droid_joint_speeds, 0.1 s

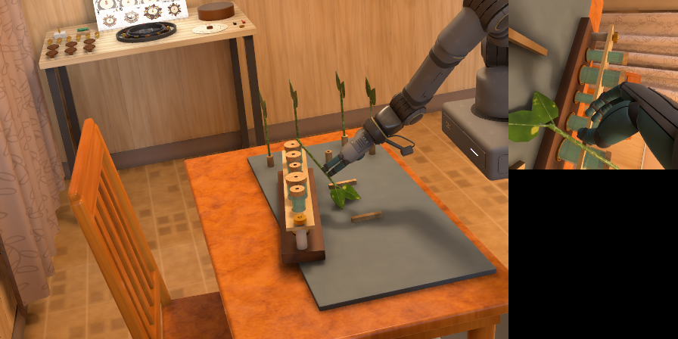R joints -64 52 -50 140 1 -46 -12, 468 14 107, 49 -53 -70, 76 64 5, 20, tips 12 23 104, 17 55 105, 3 56 105. Torso joints 574. Base. Camera 752 1483 845, -6 -90 -43, -99 12 -11

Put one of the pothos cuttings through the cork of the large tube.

[-0.04, 0.09, -0.02, 0.01, -0.15, 0.06, -0.05, 0.75, 0.000, 0.000, 0.000, 0.000, 0.000, 0.000, 0.000, 0.000, 0.000, 0.001, 0.000, 0.000, 0.00]
